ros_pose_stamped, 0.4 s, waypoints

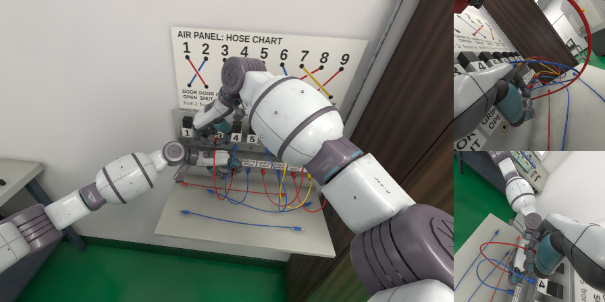R 741 172 300, 26 -12 -96, -26 95 -19, 0, tips 25 44 133, 27 71 136, 8 56 78. L 825 137 107, 40 -47 -79, -41 68 -61, 0, tips 24 -45 133, 27 -71 135, 9 -54 93. Base. Camera 276 -102 708, 70 35 -63, 48 -88 4
right_pose: {position: {x: 0.7410, y: 0.1722, z: 0.3004}, orientation: {x: -0.145, y: 0.979, z: -0.077, w: 0.120}}
right_gripper: {position: 0.0000}
right_thumb: {thumb_x: 0.0245, thumb_y: 0.0437, thumb_z: 0.1333}
right_index: {index_x: 0.0271, index_y: 0.0707, index_z: 0.1359}
right_middle: {middle_x: 0.0084, middle_y: 0.0555, middle_z: 0.0782}
left_pose: {position: {x: 0.8248, y: 0.1367, z: 0.1073}, orientation: {x: -0.270, y: 0.907, z: -0.296, w: 0.132}}
left_gripper: {position: 0.0000}
left_thumb: {thumb_x: 0.0243, thumb_y: -0.0451, thumb_z: 0.1331}
left_index: {index_x: 0.0274, index_y: -0.0710, index_z: 0.1354}
left_middle: {middle_x: 0.0087, middle_y: -0.0542, middle_z: 0.0928}
base: {forward: 0.0000, left: 0.0000, turn_left: 0.000}

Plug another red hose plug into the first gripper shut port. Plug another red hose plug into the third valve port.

right_pose: {position: {x: 0.7410, y: 0.1723, z: 0.3006}, orientation: {x: -0.145, y: 0.979, z: -0.077, w: 0.120}}
right_thumb: {thumb_x: 0.0248, thumb_y: 0.0474, thumb_z: 0.1319}
right_index: {index_x: 0.0280, index_y: 0.0659, index_z: 0.1330}
right_middle: {middle_x: 0.0084, middle_y: 0.0556, middle_z: 0.0781}
left_pose: {position: {x: 0.8315, y: 0.1389, z: 0.1066}, orientation: {x: -0.270, y: 0.907, z: -0.296, w: 0.132}}
left_thumb: {thumb_x: 0.0244, thumb_y: -0.0497, thumb_z: 0.1332}
left_index: {index_x: 0.0284, index_y: -0.0627, index_z: 0.1345}
left_middle: {middle_x: 0.0087, middle_y: -0.0543, middle_z: 0.0929}
base: {forward: 0.0001, left: 0.0000, turn_left: 0.000}
